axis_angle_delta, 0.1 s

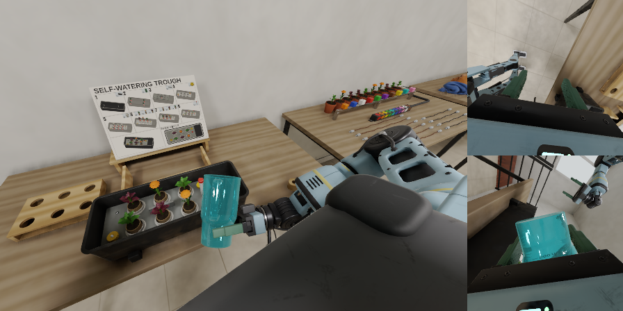R 336 -116 964, 31 95 4, -61 17 77, 85. L 326 342 1063, 0 0 -100, 100 -2 0, 69. Base. Head -32 41. Camera 128 -44 1415, 64 -39 -66, -52 -85 0

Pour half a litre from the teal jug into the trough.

right position: 0.0 0.0 0.1; rotation: -0.09 -1.00 0.02 0.4; gripper: 7.5
left position: 0.0 0.0 0.0
